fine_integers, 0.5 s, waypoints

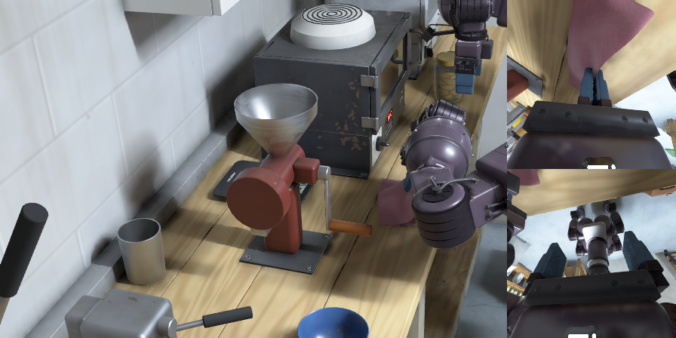R 458 -31 220, 0 0 -100, 0 -100 0, 94. L 541 179 50, 38 12 -92, -88 -26 -40, 3. Camera 207 1736 1021, 36 -79 -50, -92 -37 -8
45792,-3055,21965,-31415,-2,9,9400,54128,17885,4956,-22308,16688,-3421,253

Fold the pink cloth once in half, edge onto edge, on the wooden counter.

45813,-3062,21942,-31412,2,3,9400,51160,16999,2796,-20491,15317,-5122,496
